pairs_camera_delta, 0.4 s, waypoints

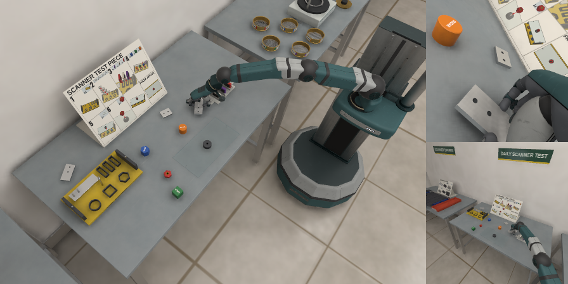R -71 -174 1633, -4 53 84, -100 -2 -3, 22, tips 17 21 107, 17 72 108, 6 44 64. Base. Camera 1301, 5 -53 -85

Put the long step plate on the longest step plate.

position x=+1 y=-16 z=-25 grip=-15 thumb thumb_x=+0 thumb_y=+3 thumb_z=-1 index index_x=+1 index_y=-3 index_z=-2 middle middle_x=+0 middle_y=+0 middle_z=+0 | base forward=+0 left=+0 turn_left=+0.0
